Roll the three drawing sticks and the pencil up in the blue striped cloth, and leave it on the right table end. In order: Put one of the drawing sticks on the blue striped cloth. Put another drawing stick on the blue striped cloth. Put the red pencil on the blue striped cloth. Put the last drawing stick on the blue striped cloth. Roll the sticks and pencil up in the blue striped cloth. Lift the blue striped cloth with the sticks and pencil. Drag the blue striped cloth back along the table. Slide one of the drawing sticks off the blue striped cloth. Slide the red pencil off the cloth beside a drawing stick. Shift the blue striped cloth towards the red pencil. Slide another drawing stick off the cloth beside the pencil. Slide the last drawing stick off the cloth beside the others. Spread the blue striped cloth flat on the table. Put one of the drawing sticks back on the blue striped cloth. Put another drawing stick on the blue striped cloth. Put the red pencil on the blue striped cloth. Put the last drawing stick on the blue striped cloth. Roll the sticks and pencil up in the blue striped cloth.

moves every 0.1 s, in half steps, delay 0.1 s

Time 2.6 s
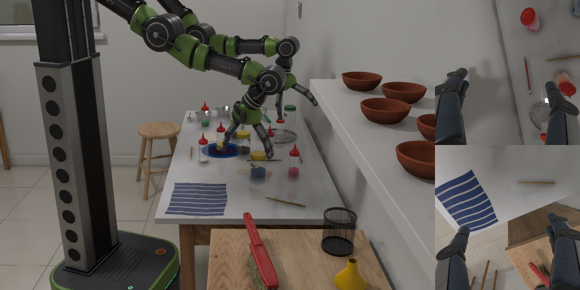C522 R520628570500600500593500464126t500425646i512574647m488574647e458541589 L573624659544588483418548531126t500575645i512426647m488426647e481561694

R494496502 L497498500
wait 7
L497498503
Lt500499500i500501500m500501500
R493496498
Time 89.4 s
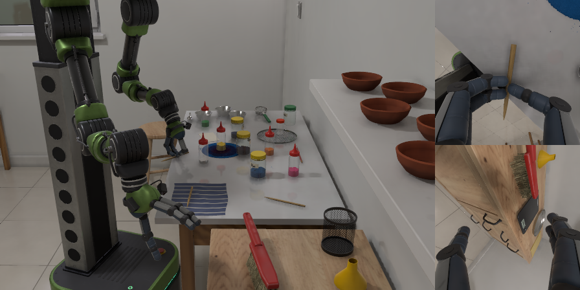C522 R472641471563566459562425475126t500425646i512574647m488574647e409613563 L456677673500600500569500428000t500509629i512492630m488492630e394619756

L500502503t500501500i500498500m500498500
Li500499500m500499500
L496502501i500499500m500499500
L491502495t500503500i500497500m500497500
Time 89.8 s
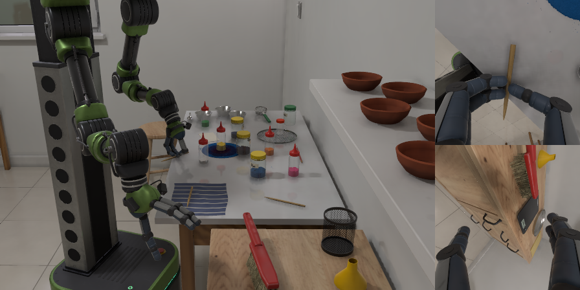C522 R472641471563566459562425475126t500425646i512574647m488574647e409613563 L456677673500600500569500428002t500510629i512491630m488491630e394619756

L484502490t500506500i500494500m500495500
L479502484t500507500
L476500481t500506500i500497500
L475500479497500500500t500505501
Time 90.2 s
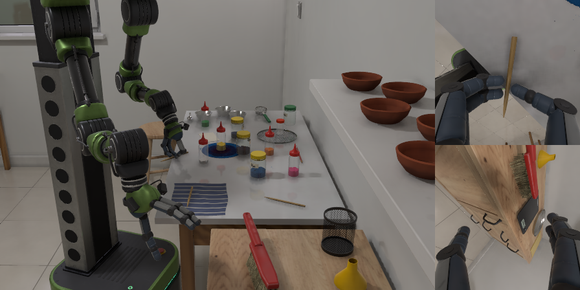C522 R472641471563566459562425475126t500425646i512574647m488574647e409613563 L453677671500600500569500428011t500515628i512486630m488486630e397619758

L479500481495500497500t500503501
L482500484492500494500
L484500487491500492500t500500501
L484500490491500492500
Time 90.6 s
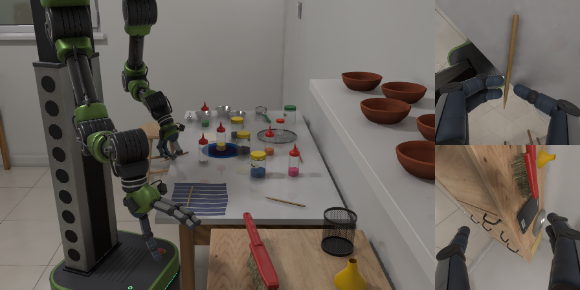C522 R472641471563566459562425475126t500425646i512574647m488574647e409613563 L450677667503600497569496428015t500518628i512486630m488486630e402619761

L484500490491500492500t500499501
L486500489490500490500t500498500
L487502490490500490500
L492502494490502490500
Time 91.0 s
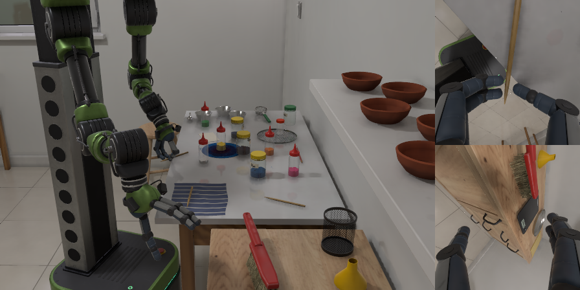C522 R472641471563566459562425475126t500425646i512574647m488574647e409613563 L448677665508599492569488428014t500517629i512486630m488486630e408618765

L495504497491502492500t500499500i500499500
L497504500492500494500
L497506503493500495500
Lm500499500
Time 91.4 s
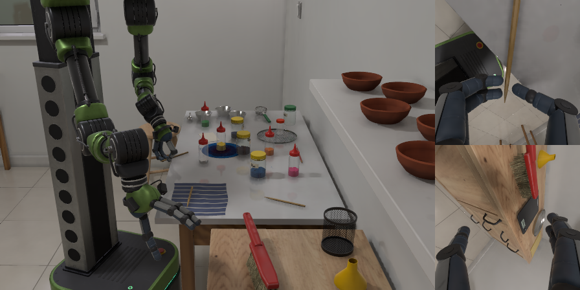C522 R472641471563566459562425475126t500425646i512574647m488574647e409613563 L447678664512598486568481429013t500515629i512485630m488486630e411616768

L498502501497500497500t500501500
hold
hold
L498500501
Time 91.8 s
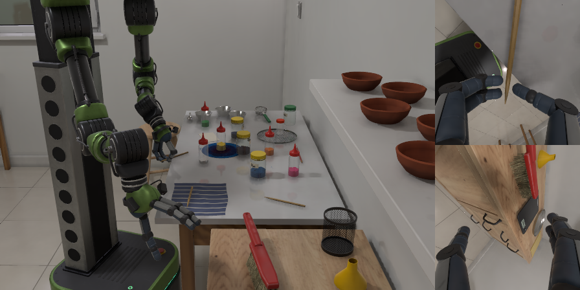C522 R472641471563566459562425475126t500425646i512574647m488574647e409613563 L447679664514598485567479429014t500516629i512485630m488485630e413616769

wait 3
Lt500496500i500505500m500505500
hold
Lt500496500
Lt500496500i500505500m500505500
Lt500496500i500505500m500505500
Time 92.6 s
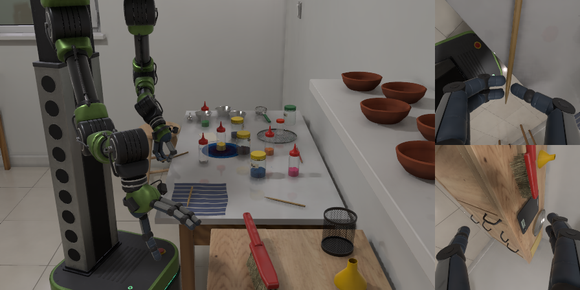C522 R472641471563566459562425475126t500425646i512574647m488574647e409613563 L447679664514598485567479429006t500513629i512489630m488489630e413616769

Lt500501500i500505500m500505500
Lt500499499i500501499m500500499
Lt500496497i500501498m500501498
hold
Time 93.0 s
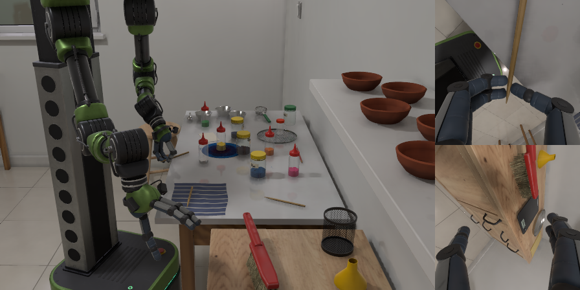C522 R472641471563566459562425475126t500425646i512574647m488574647e409613563 L447679664514598485567479429003t500513630i512492631m488492631e413616769

Lt500496498i500502499m500502499
Lt500497499
Li500503499
hold
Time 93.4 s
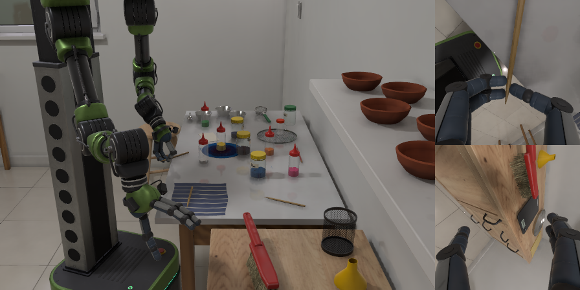C522 R472641471563566459562425475126t500425646i512574647m488574647e409613563 L447679664514598485567479429003t500511628i512491631m488491630e413616769

hold
L498496501
L498490501
L498484501
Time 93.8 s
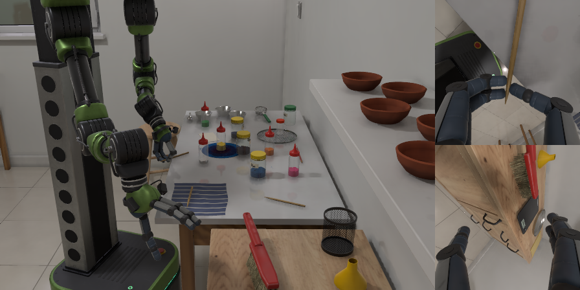C522 R472641471563566459562425475126t500425646i512574647m488574647e409613563 L447679664514598485567479429003t500511629i512491631m488491630e413616769

L498478501
L499476496500498500500
L501474492
L502476480501494502500
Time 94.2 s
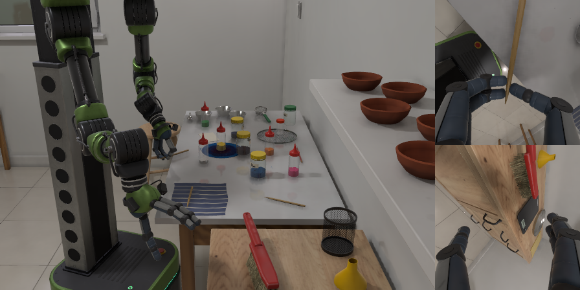C522 R472641471563566459562425475126t500425646i512574647m488574647e409613563 L447675664514598485568479429003t500511629i512491631m488491630e413615769

L504480471501492502500
L509484457503490503500
L510486446503488503500
L512488436504484505500
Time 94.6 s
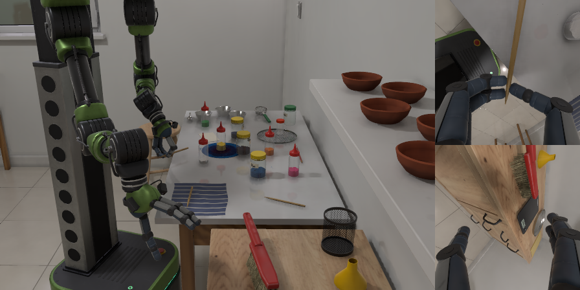C522 R472641471563566459562425475126t500425646i512574647m488574647e409613563 L448672659514598486571481432003t500511629i512491631m488491630e414619764

L510490430504484505500
L512490426504482505500
L512488426504482505500
L513488425504482505500
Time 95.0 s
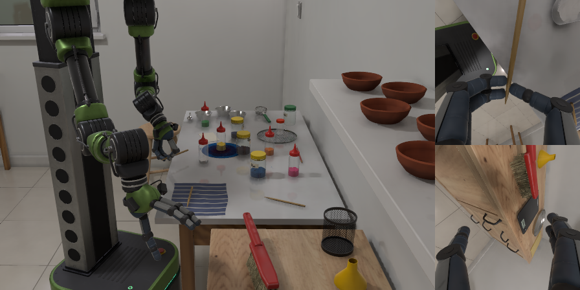C522 R472641471563566459562425475126t500425646i512574647m488574647e409613563 L450670647512599490577484439003t500511629i512491631m488491630e417626749

L512488423504482505500
L515490423504482505500
L516492425501480504500
L521494428501480504500
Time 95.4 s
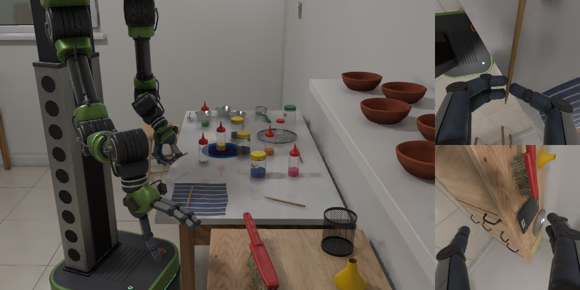C522 R472641471563566459562425475126t500425646i512574647m488574647e409613563 L452668633510599493584488447003t500511629i512491631m488491630e420631730

L524496429499480506500
L527496429499480506500
L529496428498480504500
L529496428498480504500
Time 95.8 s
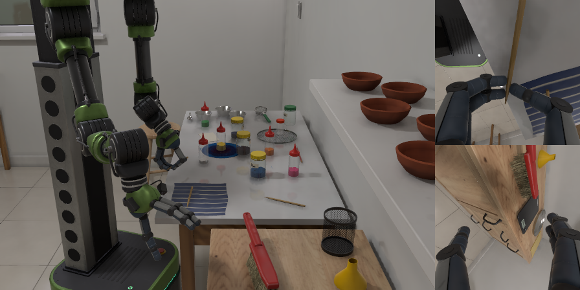C522 R472641471563566459562425475126t500425646i512574647m488574647e409613563 L457668620507600495590491458003t500511629i512491631m488491630e422632714

L526498427498480504500
L524498429498478504500
L525498430498478504500
L527498429498478504500
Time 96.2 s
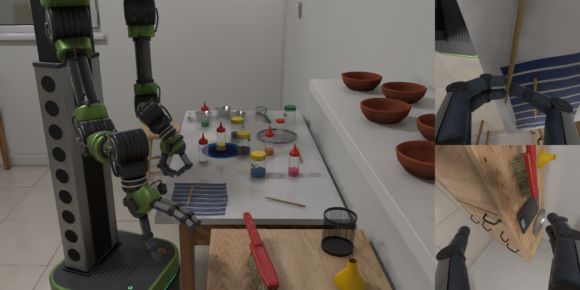C522 R472641471563566459562425475126t500425646i512574647m488574647e409613563 L461668607505600495595494470003t500511629i512491631m488491630e425630699

L528498430498480504500
L530498429498480504500
L528498430498480504500
L526500434498482504500
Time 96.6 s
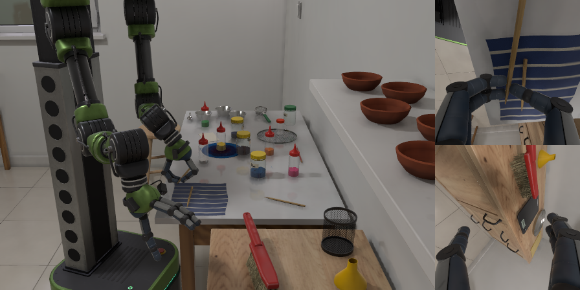C522 R472641471563566459562425475126t500425646i512574647m488574647e409613563 L467668594503600495598496482003t500511629i512491631m488491630e429626684

L524502441498482504500
L521504449498486504500
L519506456497488503500
L516510466496492501500
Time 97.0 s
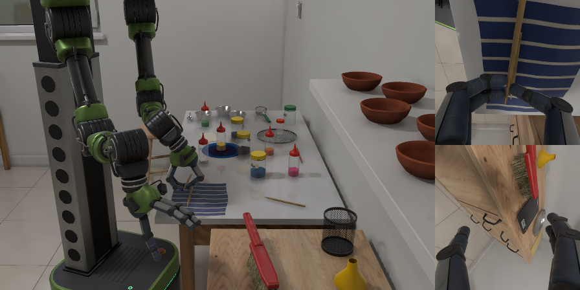C522 R472641471563566459562425475126t500425646i512574647m488574647e409613563 L471668583501600495600499493003t500511629i512491631m488491630e433619671

L514514473496496501500
L512514480496498501500
L511514486496500501500
L510510490494500499500
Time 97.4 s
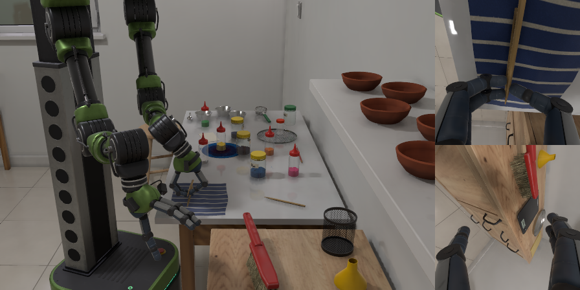C522 R472641471563566459562425475126t500425646i512574647m488574647e409613564 L474671578500600493600500497003t500511629i512491631m488491630e435616666

L508506494
L503502497
hold
hold
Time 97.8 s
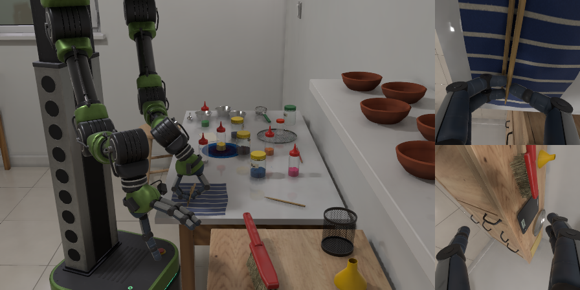C522 R472641471563566459562425475126t500425646i512574647m488574647e409613564 L475673576500600491600500497003t500511629i512491631m488491630e435615665

hold
L498502501
L498504501
L498506501
L498506501
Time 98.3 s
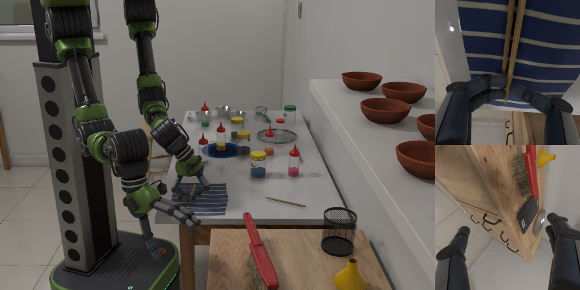C522 R472641471563566459562425475126t500425646i512574647m488574647e409613563 L475673575500600491600500497003t500511629i512491631m488491630e435615665

L497506503
L498506504
hold
hold
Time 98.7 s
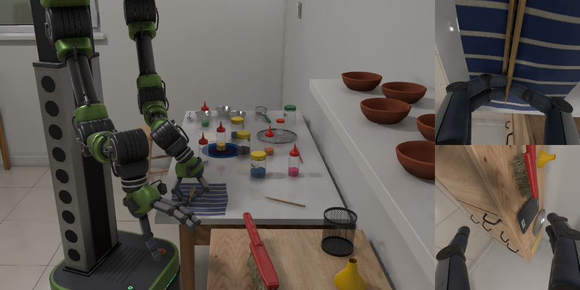C522 R472641471563566459562425475126t500425646i512574647m488574647e409613563 L475675575500600491600500497003t500511629i512491631m488491630e435615665

hold
Lt500498499m500502499
Lt500499500i500501500m500501500
Lt500501500i500499500m500499500
Lt500502500i500498500m500498500
Lt500504500i500496500m500496500
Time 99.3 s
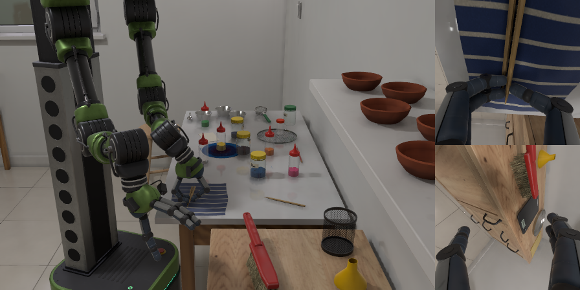C522 R472641471563566459562425475126t500425646i512574647m488574647e409613563 L475675576500600491600500497004t500512629i512490631m488490631e435615665

hold
Lt500502500i500496500m500497500
Lm500498500
hold
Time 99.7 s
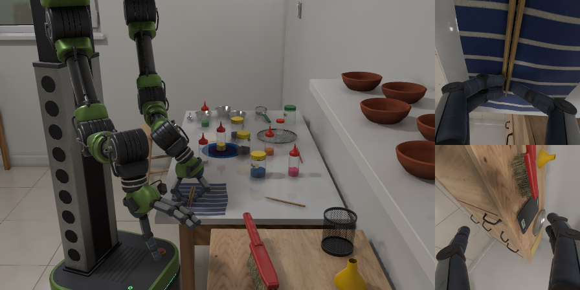C522 R472641471563566459562425475126t500425646i512574647m488574647e409613563 L475675576500600491600500497011t500515629i512486631m488487631e435615665

L500494503
L498488504
L498480504
L498472504
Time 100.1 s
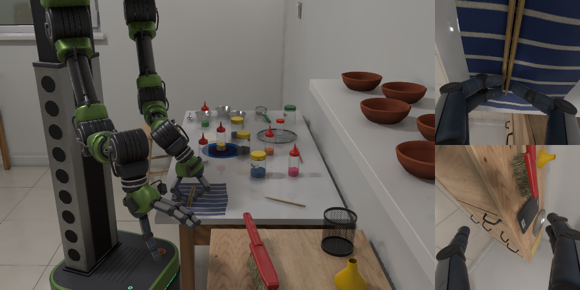C522 R472641471563566459562425475126t500425646i512574647m488574647e409613563 L475674576500600491600500497012t500515629i512485631m488486631e435615665

L498464504
L498460504
L498470504
hold
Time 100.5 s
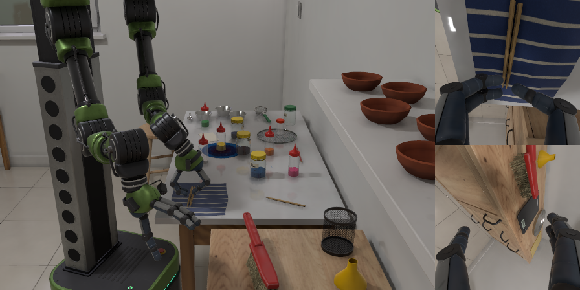C522 R472641471563566459562425475126t500425646i512574647m488574647e409613563 L475668576500600491600500497012t500515629i512485631m488486631e435616666

hold
hold
L498496501
R500486503e502488499 L498488501e502488496
R500470503e502470499 L498470501e500470497
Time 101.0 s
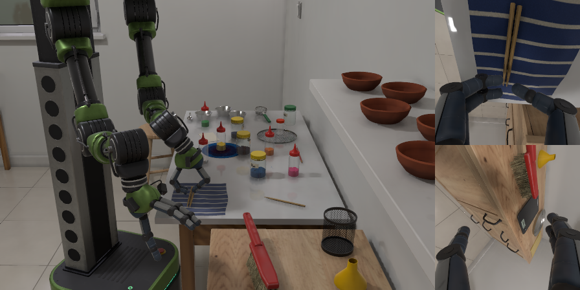C522 R472641471563566459562425475126t500425646i512574647m488574647e409613563 L475667576500600491600500497012t500515629i512485631m488486631e435616666

R500452503e500454497 L500454503e500454497
R497446503e500446497 L498446504e502446499
R497450503e500448497 L498452504e502448499
R497464503e500462497 L498466504e502462496
